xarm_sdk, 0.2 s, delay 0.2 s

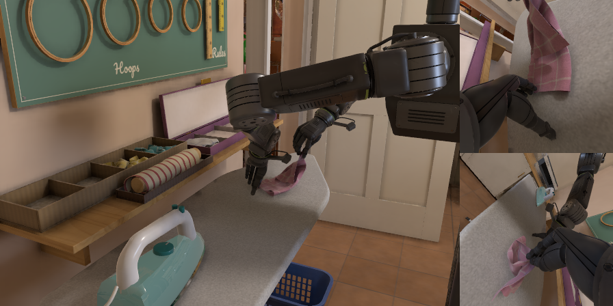R 392 -124 987, 39 6 -92, 15 98 13, 0, tips 11 37 104, 22 40 105, 2 40 106, -10 38 102, -23 40 92. L 490 8 898, 18 22 -96, -34 93 15, 80, tips 13 7 104, 18 -86 105, 3 -85 105, -11 -86 102, -23 -85 87. Base. Camera -9 1013 1366, 48 -82 -30, -86 -50 0
right.set_servo_cartesian([391.9, -124.1, 986.5, 172.1, 22.1, 168.4])
right.set_gripper_position(0)
right.move_thumb(11.3, 37.2, 103.5)
right.move_index(22.1, 39.6, 104.7)
right.move_middle(1.6, 40.1, 106.2)
right.move_ring(-10.3, 38.3, 102.1)
right.move_little(-23.2, 39.9, 91.9)
left.set_servo_cartesian([489.7, 8.0, 898.3, 171.2, 14.0, -161.8])
left.set_gripper_position(843)
left.move_thumb(12.7, 7.0, 104.3)
left.move_index(17.8, -85.7, 105.0)
left.move_middle(3.3, -85.4, 105.1)
left.move_ring(-10.7, -85.8, 101.8)
left.move_little(-23.3, -85.3, 87.2)
base.move(0.0, 0.0, 0.0)

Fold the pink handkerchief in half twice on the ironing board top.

right.set_servo_cartesian([392.1, -124.1, 986.2, 172.1, 22.1, 168.4])
right.move_thumb(15.0, 55.0, 95.3)
right.move_index(17.0, 30.5, 100.6)
right.move_middle(3.9, 32.3, 101.9)
right.move_ring(-10.3, 39.1, 102.1)
right.move_little(-23.1, 40.6, 91.9)
left.set_servo_cartesian([493.5, 7.1, 896.7, 170.9, 14.0, -161.8])
left.set_gripper_position(850)
left.move_thumb(12.8, 7.4, 104.4)
left.move_index(18.5, -86.8, 105.2)
left.move_middle(3.4, -85.1, 105.0)
left.move_ring(-10.7, -85.2, 102.6)
left.move_little(-23.2, -85.4, 87.5)
base.move(-0.1, -0.1, 0.0)
